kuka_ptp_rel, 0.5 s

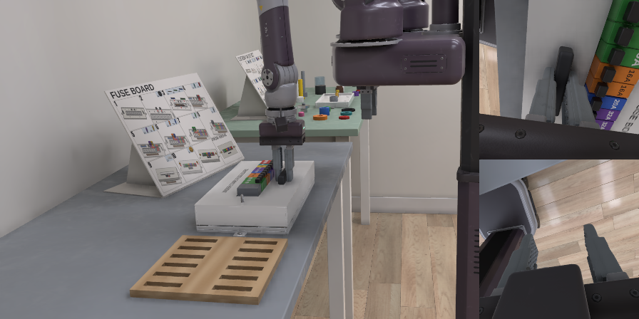R joints 62 27 46 107 -43 0 -19, 186 -425 132, 0 0 -100, 0 -100 0, 58. L joints -29 28 65 91 0 -4 -52, 275 68 72, 0 0 -100, 99 15 0, 14. Torso joints 848. Base. Camera -186 1347 427, 40 -89 -22, -92 -39 -6

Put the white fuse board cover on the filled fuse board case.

R: PTP_REL {A1 -0.06, A2 0.06, A3 -0.11, A4 0.04, A5 0.03, A6 0.02, A7 0.03}
L: PTP_REL {A1 -0.05, A2 1.30, A3 -0.01, A4 -0.96, A5 0.24, A6 -0.32, A7 -0.18}
L: GRIP(0.0)
